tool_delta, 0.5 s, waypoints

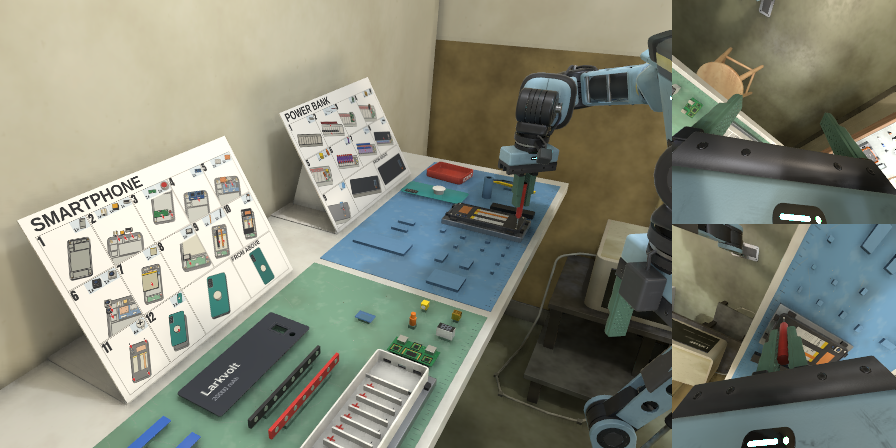R 405 501 1068, 0 100 -1, -98 0 -22, 11. L 317 377 416, 0 100 0, 8 0 -100, 110. Base. Camera 1418, 0 46 89, 100 0 0

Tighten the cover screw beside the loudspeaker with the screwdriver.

R500500501500500610492 L500500500 B500500500
